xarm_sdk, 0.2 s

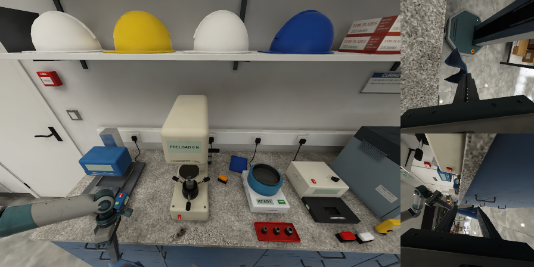R 287 32 831, 37 92 -10, -4 -10 -99, 60. L 301 362 919, -43 -9 -90, -86 -28 43, 3. Camera 142 5 1658, 83 2 -56, 3 -100 0
right.set_servo_cartesian([287.3, 31.7, 831.1, -96.0, -0.1, -22.0])
right.set_gripper_position(398)
left.set_servo_cartesian([300.9, 361.7, 918.8, 154.2, 2.4, -72.9])
left.set_gripper_position(21)

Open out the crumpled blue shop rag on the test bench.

right.set_servo_cartesian([287.3, 31.5, 831.2, -95.9, -0.1, -22.0])
left.set_servo_cartesian([329.7, 369.2, 898.8, 154.3, 2.9, -72.9])
left.set_gripper_position(0)
